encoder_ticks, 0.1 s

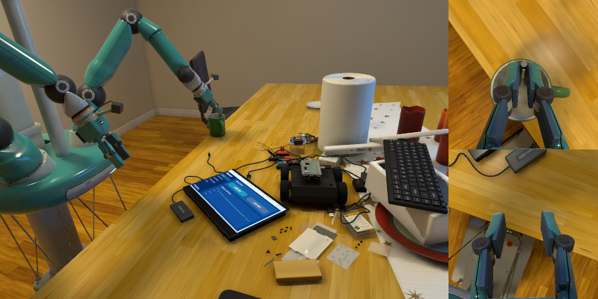R joints -18 13 134 -57 19 44, 442 -105 193, 44 17 -88, 38 -93 0, 40. L joints 34 21 117 -108 24 113, 451 542 123, 37 48 -80, 79 -61 0, 8. Torso joints 505. Camera 1025 -678 557, -38 82 -43, 92 38 -8
1842,2193,3574,1401,2260,2545,40,2437,2281,3381,816,2324,3331,8,505

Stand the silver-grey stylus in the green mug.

1842,2193,3574,1401,2260,2545,40,2438,2285,3384,801,2325,3346,0,505
